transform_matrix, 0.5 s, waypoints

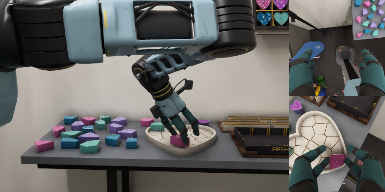R 481 -409 906, 30 -40 -87, -80 -61 0, 49, tips 19 -33 131, 19 33 131, -19 26 131, -19 -27 132. L 323 200 1214, 20 0 -98, 0 -100 0, 112, tips 19 66 131, 19 -66 131, -19 -66 131, -19 66 131. Base. Camera -357 -456 1197, 96 18 -22, 19 -98 -1
right matrix: 0.527 -0.796 0.299 0.481 -0.688 -0.606 -0.399 -0.409 0.499 0.005 -0.867 0.906; gripper: 0.049; thumb: 0.019 -0.033 0.131; index: 0.019 0.033 0.131; middle: -0.019 0.026 0.131; ring: -0.019 -0.027 0.132
left matrix: 0.980 -0.004 0.197 0.323 -0.004 -1.000 0.001 0.200 0.197 -0.002 -0.980 1.214; gripper: 0.112; thumb: 0.019 0.066 0.131; index: 0.019 -0.066 0.131; middle: -0.019 -0.066 0.131; ring: -0.019 0.066 0.131
base: 0.000 0.000 0.000

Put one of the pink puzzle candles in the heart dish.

right matrix: 0.530 -0.792 0.303 0.479 -0.688 -0.611 -0.391 -0.409 0.495 -0.001 -0.869 0.895; gripper: 0.050; middle: -0.019 0.024 0.130; ring: -0.019 -0.025 0.131
left matrix: 0.981 -0.003 0.194 0.322 -0.004 -1.000 0.003 0.200 0.194 -0.004 -0.981 1.214
